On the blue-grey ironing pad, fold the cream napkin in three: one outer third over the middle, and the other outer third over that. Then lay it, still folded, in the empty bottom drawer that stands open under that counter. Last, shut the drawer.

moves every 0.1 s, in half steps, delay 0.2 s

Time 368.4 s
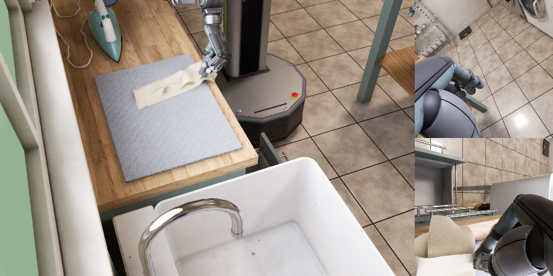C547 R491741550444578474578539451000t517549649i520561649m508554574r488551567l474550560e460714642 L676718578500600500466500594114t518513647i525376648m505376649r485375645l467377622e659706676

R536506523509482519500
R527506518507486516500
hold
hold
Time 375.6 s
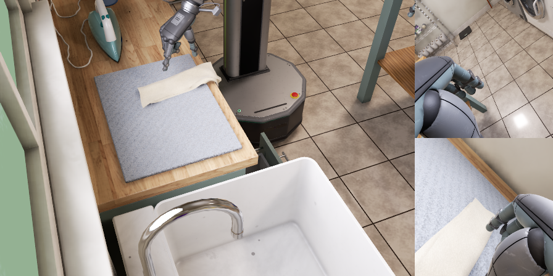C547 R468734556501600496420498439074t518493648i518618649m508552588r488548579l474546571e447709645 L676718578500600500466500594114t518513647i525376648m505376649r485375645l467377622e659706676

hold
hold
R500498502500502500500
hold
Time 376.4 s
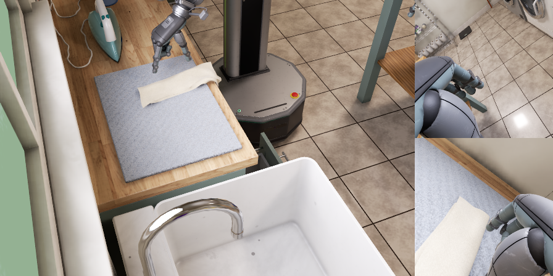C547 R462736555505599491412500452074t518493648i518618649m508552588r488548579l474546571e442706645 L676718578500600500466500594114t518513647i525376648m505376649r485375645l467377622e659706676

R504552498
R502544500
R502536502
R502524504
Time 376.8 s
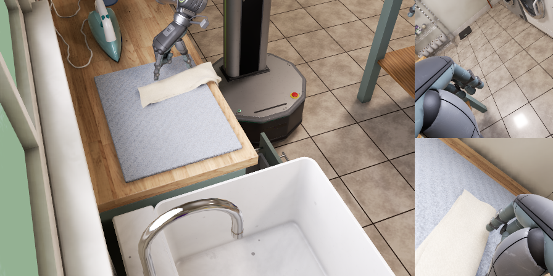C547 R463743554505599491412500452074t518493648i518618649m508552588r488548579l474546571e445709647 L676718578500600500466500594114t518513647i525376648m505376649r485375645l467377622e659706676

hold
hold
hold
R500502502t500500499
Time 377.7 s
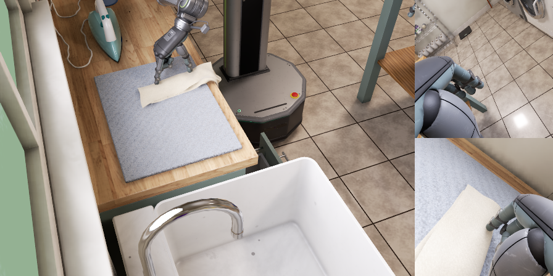C547 R463747554505599491412500452075t518492647i518619649m508552588r488548579l474546571e447711649 L676718578500600500466500594114t518513647i525376648m505376649r485375645l467377622e659706676

R477456490
R454458477t500500501
R437472469500502500500
R431486467
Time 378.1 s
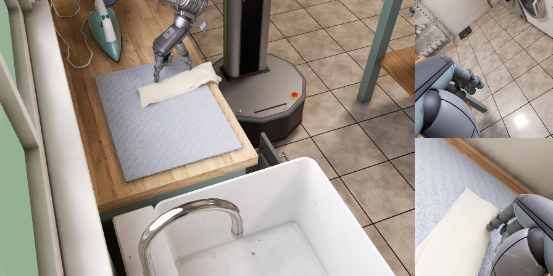C547 R462744554505599491412500452074t518493647i518618649m508552588r488548579l474546571e445709648 L676718578500600500466500594114t518513647i525376648m505376649r485375645l467377622e659706676

R444508474
R461524483
R479534494
R490534499
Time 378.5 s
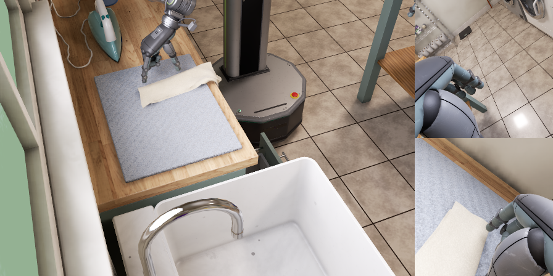C547 R452741548505599491412500452074t518493648i518618649m508552588r488548579l474546571e438703644 L676718578500600500466500594114t518513647i525376648m505376649r485375645l467377622e659706676

R498524502
hold
R502504502
hold
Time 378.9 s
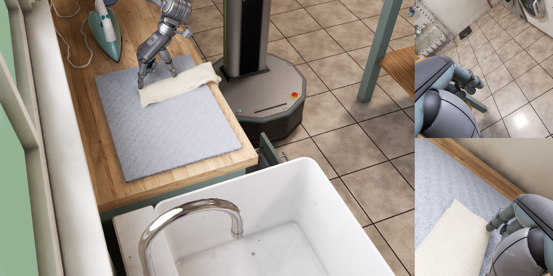C547 R449747547505599491412500453074t518493648i518618649m508552588r488548579l474546571e438703645 L676718578500600500466500594114t518513647i525376648m505376649r485375645l467377622e659706677

hold
hold
R502476502t499501499
R504452504
R519428509498502504500
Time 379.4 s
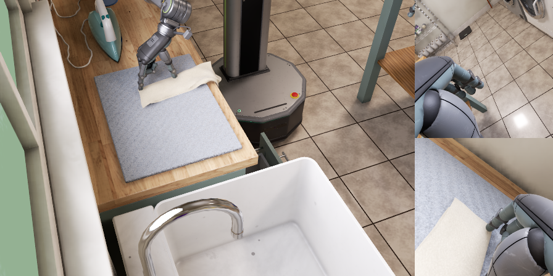C547 R450747547505599491412500452075t518492648i518618649m508552588r488548579l474546571e438703645 L676718578500600500466500594114t518513647i525376648m505376649r485375645l467377622e659706676

R533418516498502506500t500499500
R533436516
R523460512
hold
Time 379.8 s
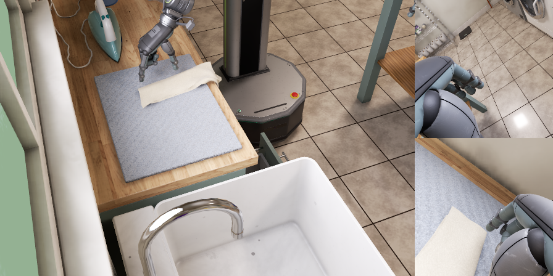C547 R452737548503599490412498453074t517493647i518618649m508552588r488548579l474546571e437702643 L676718578500600500466500594114t518513647i525376648m505376649r485375645l467377622e659706676

hold
hold
hold
hold
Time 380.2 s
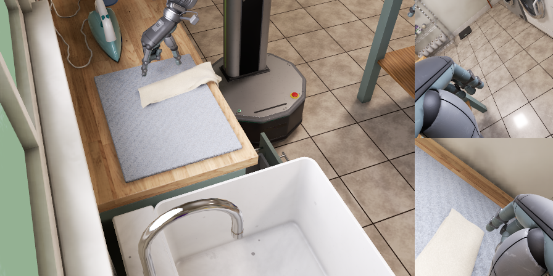C547 R454735549502599490412498453074t517493648i518618649m508552588r488548579l474546571e438702642 L676718578500600500466500594114t518513647i525376648m505376649r485375645l467377622e659706676

hold
hold
R502496502
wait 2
R541486517499502512500t500505500i500496500
R579478532498504524500t500508500i500493500
R610472544499506534500t500511500i500490500
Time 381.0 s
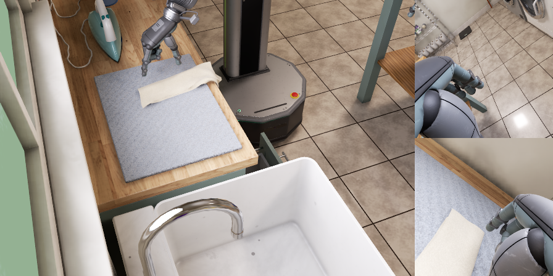C547 R454734549502599490412497453074t517493648i518618649m508552588r488548579l474546571e438702642 L676718578500600500466500594114t518513647i525376648m505376649r485375645l467377622e659706676

R622472547499508538500t500511500i500490500
R618478545495510538500t500510501i500491501m500500499r500500499l500500499
R608490544491512541500t500501500i500499500m499500500r501500500l501500500
R595500541487512541500t500501500i500499500r501500500
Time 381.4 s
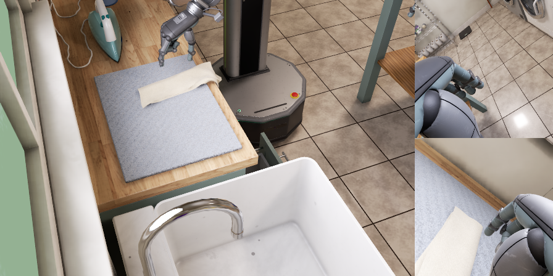C547 R469730554486598489412482456056t518505648i518606649m508552588r488548579l474546571e457713642 L676718578500600500466500594114t518513647i525376648m505376649r485375645l467377622e659706677

R589508539485514545500t501511500i501489500m500500499r500500499l501500499
R585516538483514545500t500499500i500501500m501500500r499500500l500501500
R581522534482512548500t500499500i500502500
R575530530480512548500m500500501l500500501
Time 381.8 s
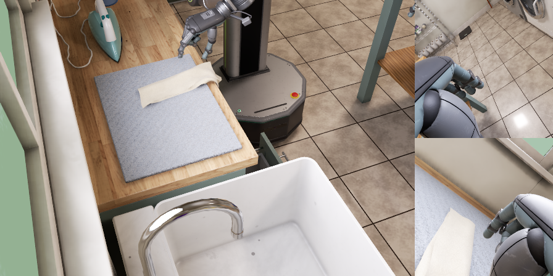C547 R483730560464592484416461463045t518512648i518599650m507552588r489548578l475546570e488723650 L676718578500600500466500594114t518513647i525376648m505376649r485375645l467377622e659706676

R570538527482510550500
R566548525482506550500
R562556521484504549500
R556562520484502547500
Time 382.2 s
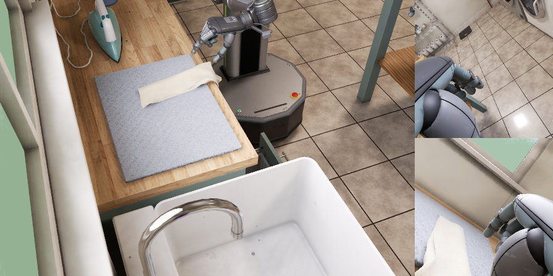C547 R493734564441578479426437474052t518508648i518604650m507552588r488548579l475546571e510725660 L676718579500600500466500594114t518513647i525376648m505376649r485375645l467377622e659706676

R547562516484502547500
R539562515482498548500
R533560514481494546500
R527554512483492543500
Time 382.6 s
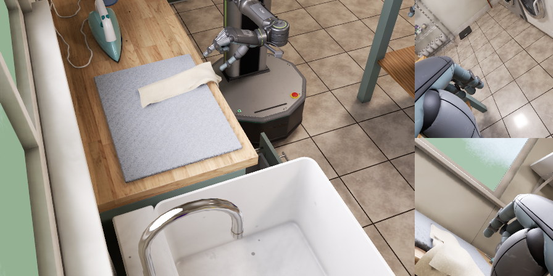C547 R501743566422557475446418482052t518508648i518604650m507552588r488548579l475546571e520724663 L676718579500600500466500594114t518513647i525376648m505376649r485375645l467377622e659706676

R521548508485490539500
R517544507487490537500
R510532505490492529500
hold
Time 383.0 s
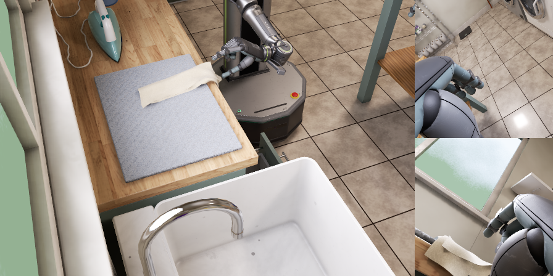C547 R505751568412534467468406488052t518508648i518604650m507552588r488548579l475546571e523722658 L676718579500600500466500594114t518513647i525376648m505376649r485375645l467377622e659706676

R500506502
hold
hold
hold
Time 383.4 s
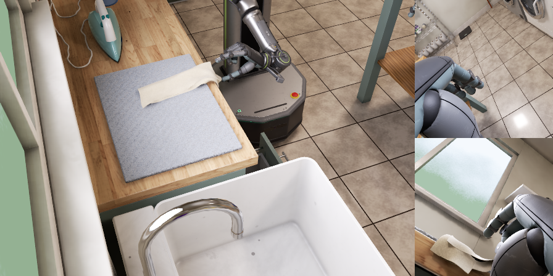C547 R506753568410524463478403491052t518508648i518604650m507552588r488548579l475546571e524720652 L676718578500600500466500594114t518513647i525376648m505376649r485375645l467377622e659706676

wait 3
R496500502
R494500502
hold
hold
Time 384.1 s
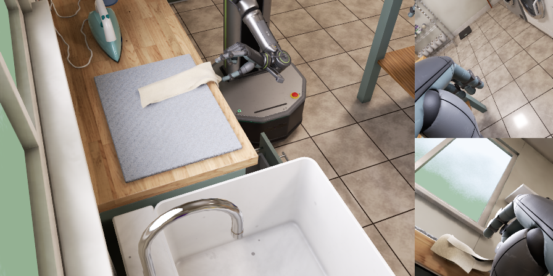C547 R506754568410524464478403491052t518508648i518604650m507552588r488548579l475546571e524720651 L676718578500600500466500594114t518513647i525376648m505376649r485375645l467377622e659706676

hold
R496498500
R488496497
R475494494
R465494493
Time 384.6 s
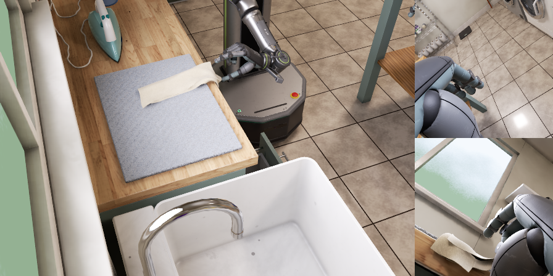C547 R506754568410524464478403491052t518508648i518604650m507552588r488548579l475546571e524720651 L676718578500600500466500594114t518513647i525376648m505376649r485375645l467377622e659706676

R461494491
R461494491
R463492491
R465484491
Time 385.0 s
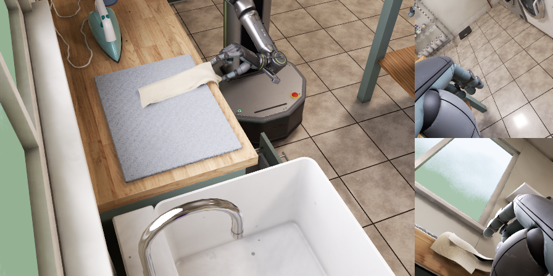C547 R501753566410524464478403491052t518508648i518604650m507552588r488548579l475546571e521721652 L676718578500600500466500594114t518513647i525376648m505376649r485375645l467377622e659706677

R471476492
R480468498500498500500
R490462499
R496458500500496500500
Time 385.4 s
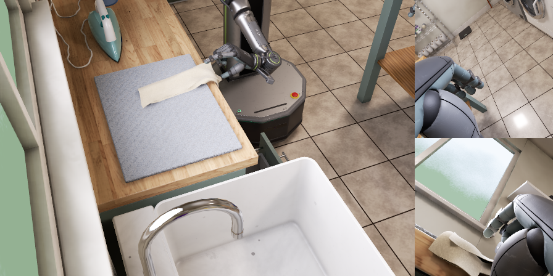C547 R496752564410524464478403491052t518508648i518604650m507552588r488548579l475546571e517722653 L676718578500600500466500594114t518513647i525376648m505376649r485375645l467377622e659706677

R496458498500496500500
R496458496500494498500
R496458494500494496500
R491460491502494496500t501503500
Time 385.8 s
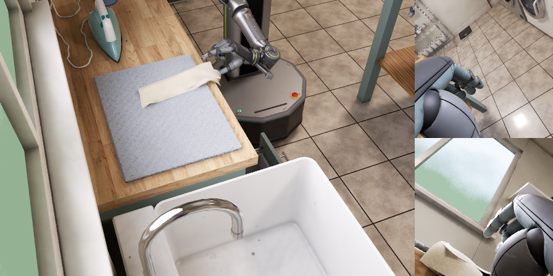C547 R495746564411525462477403490054t518506648i518604650m507552588r488548579l475546571e515724658 L676718579500600500466500594114t518513647i525376648m505376649r485375645l467377622e659706677

R485464485502494494500t501504500
R479474482504494494500t501505500
R472480476501496492500t501507500
R468486474502496494500t502511500
